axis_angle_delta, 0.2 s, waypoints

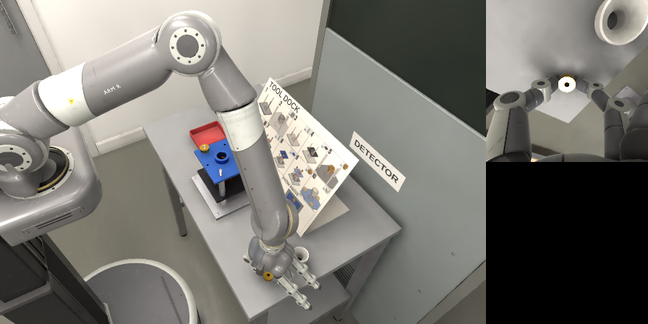R 468 -308 845, 0 0 -100, 52 -86 0, 24, tips 0 -25 175, 30 126 156, 0 23 178, -30 126 155. Base. Camera 211 -651 1792, 31 58 -75, 88 -48 -1

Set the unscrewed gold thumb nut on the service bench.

position: 0.0 0.0 0.6; gripper: 3.3; thumb: 0.0 -0.5 0.0; index: 0.0 -0.1 0.1; middle: 0.0 0.6 0.0; ring: 0.0 0.0 0.0
base: 0.0 0.0 0.0
